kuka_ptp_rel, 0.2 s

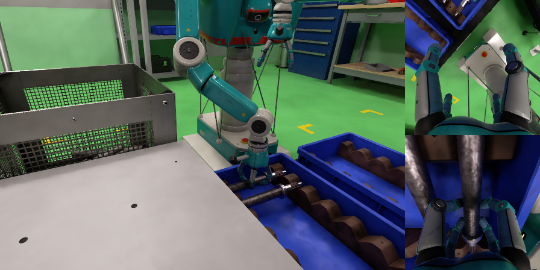R joints 44 26 -60 59 46 -60 -93, 453 -223 262, 0 0 -100, -70 71 0, 39, tips 0 -28 122, 24 0 122, 0 25 122, -28 0 123. L joints 95 15 -80 113 -101 87 28, 287 -42 610, 0 0 -100, 0 -100 0, 126, tips 0 73 123, 73 0 123, 0 -73 123, -73 0 123. Torso joints 167. Camera 936 -657 745, -80 40 -45, 44 90 1

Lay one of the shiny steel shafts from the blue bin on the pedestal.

R: GRIP(22.7)
R: SET_thumb({thumb_x 0.0, thumb_y 5.2, thumb_z -3.1})
R: SET_index({index_x -6.3, index_y 0.0, index_z -6.6})
R: SET_middle({middle_x 0.0, middle_y -5.5, middle_z -6.6})
R: SET_ring({ring_x 5.9, ring_y 0.0, ring_z -7.7})
